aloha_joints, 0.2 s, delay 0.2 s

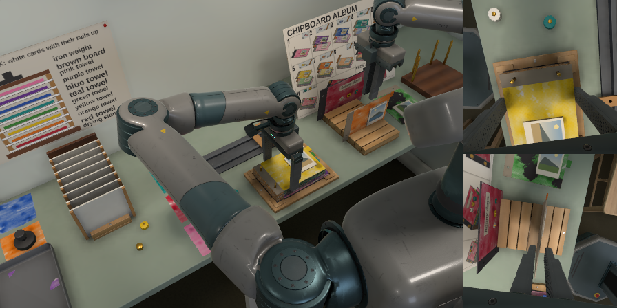R joints 97 46 -89 103 -84 94 -44, 604 -260 173, 0 1 -100, -98 -19 0, 16. L joints 95 23 -104 112 -90 77 9, 523 52 54, 0 0 -100, 98 19 0, 119. Torso joints 627. Camera -182 380 966, 66 -18 -73, -33 -94 -7
[1.654, 0.408, -1.810, 1.955, -1.580, 1.350, 0.157, 0.93, 1.699, 0.801, -1.561, 1.790, -1.460, 1.645, -0.770, 0.13, 0.627]

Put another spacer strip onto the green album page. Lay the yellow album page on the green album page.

[1.655, 0.408, -1.811, 1.953, -1.577, 1.349, 0.164, 1.00, 1.701, 0.801, -1.560, 1.789, -1.459, 1.647, -0.770, 0.13, 0.626]
